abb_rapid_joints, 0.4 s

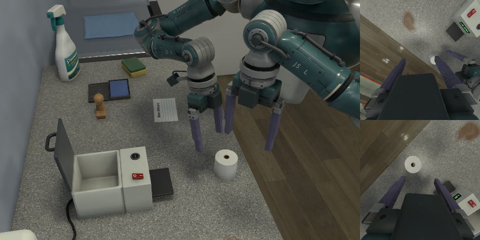R joints 38 51 -53 138 66 -96 -14, 224 -129 1037, 1 19 -98, 100 -6 0, 80. L joints 78 5 -65 97 80 -115 87, 295 -2 1156, 0 0 -100, 0 -100 0, 80. Torso joints 712. Camera 838 197 1647, -64 -44 -63, -56 83 0
T_ROB_R: MoveAbsJ [37.5,51.0,-53.2,137.7,66.0,-95.5,-13.9], vmax, fine, tool0;
T_ROB_R: g_MoveTo 79.5;
T_ROB_L: MoveAbsJ [78.4,5.3,-64.6,96.8,80.4,-115.1,86.7], vmax, fine, tool0;
T_ROB_L: g_MoveTo 80.0;
Set_torso [712.1];

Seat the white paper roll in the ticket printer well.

T_ROB_R: MoveAbsJ [34.8,44.5,-60.7,137.5,56.5,-96.7,-11.6], vmax, fine, tool0;
T_ROB_L: MoveAbsJ [78.3,5.4,-64.6,96.9,80.4,-115.1,86.7], vmax, fine, tool0;
